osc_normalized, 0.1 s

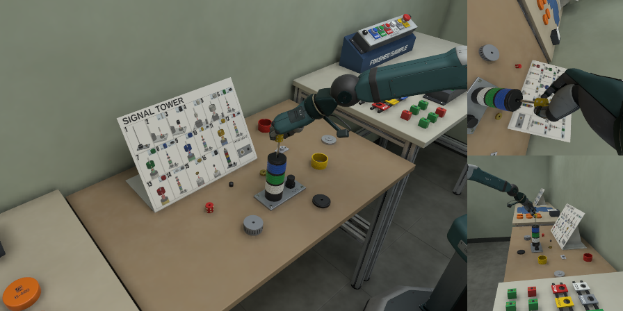R 471 -454 238, -9 -56 -82, 99 -16 0, 9, tips 15 29 124, 15 62 126, 7 45 63. Base. Camera 954 272 827, -34 -72 -61, -91 42 1

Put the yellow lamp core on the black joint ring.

[0.002, -0.002, -0.082, 0.000, 0.000, 0.000, 1.00, 0.000, 0.000, 0.000, 0.000, 0.000, 0.000, 0.000, 0.000, 0.000, 0.000, 0.000, 0.000]
